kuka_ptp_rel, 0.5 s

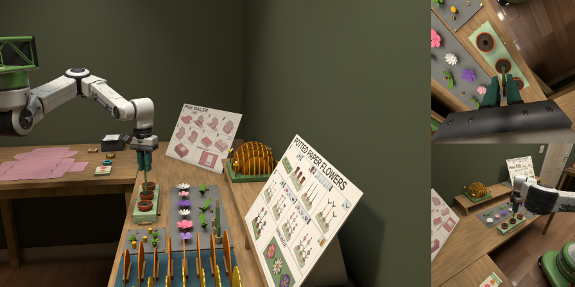R joints -8 102 98 131 86 76 58, 614 -308 943, -1 1 -100, -1 100 1, 18. Torso joints 375. Base. Camera -579 -1016 1445, 90 32 -29, 33 -94 -1

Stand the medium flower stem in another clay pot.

PTP_REL {A1 -0.63, A2 2.31, A3 -3.79, A4 -0.19, A5 -4.30, A6 1.39, A7 0.95}
GRIP(23.6)
